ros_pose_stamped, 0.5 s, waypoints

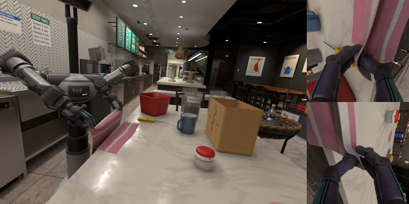R 494 -34 958, 58 58 -56, 40 40 83, 0, tips 0 -4 97, 8 2 98, -8 1 98. L 330 154 956, 57 43 -70, -50 -50 -71, 0, tips 0 2 96, 8 -1 97, -8 -2 98. Camera 1007 -164 1176, -76 61 -22, 61 79 8
right_pose: {position: {x: 0.4942, y: -0.0345, z: 0.9583}, orientation: {x: 0.339, y: 0.817, z: 0.431, w: 0.178}}
right_gripper: {position: 0.0000}
right_thumb: {thumb_x: 0.0000, thumb_y: -0.0040, thumb_z: 0.0971}
right_index: {index_x: 0.0076, index_y: 0.0025, index_z: 0.0983}
right_middle: {middle_x: -0.0076, middle_y: 0.0011, middle_z: 0.0981}
left_pose: {position: {x: 0.3296, y: 0.1538, z: 0.9565}, orientation: {x: -0.845, y: 0.370, z: -0.190, w: 0.338}}
left_gripper: {position: 0.0000}
left_thumb: {thumb_x: 0.0000, thumb_y: 0.0016, thumb_z: 0.0964}
left_index: {index_x: 0.0076, index_y: -0.0006, index_z: 0.0971}
left_middle: {middle_x: -0.0076, middle_y: -0.0025, middle_z: 0.0980}

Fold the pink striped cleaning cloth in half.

right_pose: {position: {x: 0.5073, y: -0.0230, z: 0.9268}, orientation: {x: 0.339, y: 0.821, z: 0.425, w: 0.177}}
right_thumb: {thumb_x: 0.0000, thumb_y: 0.0157, thumb_z: 0.0848}
right_index: {index_x: 0.0076, index_y: -0.0147, index_z: 0.0887}
right_middle: {middle_x: -0.0076, middle_y: -0.0156, middle_z: 0.0885}
left_pose: {position: {x: 0.3428, y: 0.1661, z: 0.9254}, orientation: {x: -0.845, y: 0.369, z: -0.189, w: 0.337}}
left_thumb: {thumb_x: 0.0000, thumb_y: -0.0161, thumb_z: 0.0847}
left_index: {index_x: 0.0076, index_y: 0.0131, index_z: 0.0894}
left_middle: {middle_x: -0.0076, middle_y: 0.0135, middle_z: 0.0896}
